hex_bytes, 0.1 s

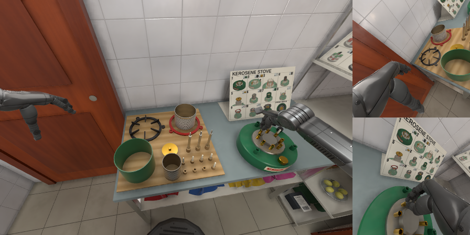R 425 502 432, 3 100 7, 40 -8 91, 0, tips 16 40 124, 24 51 125, 6 53 125, -10 42 58, -22 41 53. L -384 319 295, 0 100 1, -34 1 -94, 96, tips 15 12 123, 21 -106 124, 4 -106 125, -13 -107 122, -28 -104 102. Base. Head 5 45. Camera 632, 0 71 71, 100 0 0

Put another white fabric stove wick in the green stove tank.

800800800800800800EDB7FA7BF80680683E80080083C8068007F8812800800800800800800800800800000800800800800800800800800800800800800800800800800800800800800
